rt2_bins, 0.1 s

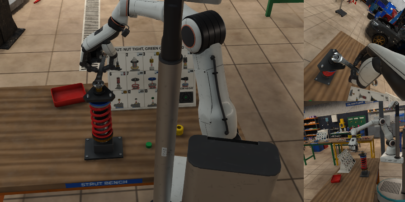R 421 458 1034, -5 -7 -100, -17 98 -6, 4, tips 25 47 155, 26 82 156, 9 62 95, -14 59 85, -31 57 77. Base. Camera -742 116 1861, 77 9 -63, 13 -99 2

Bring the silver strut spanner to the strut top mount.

0 127 132 128 128 128 140 255 128 128 128 128 128 128 128 128 128 128 128 128 128 128 128 128 128 128
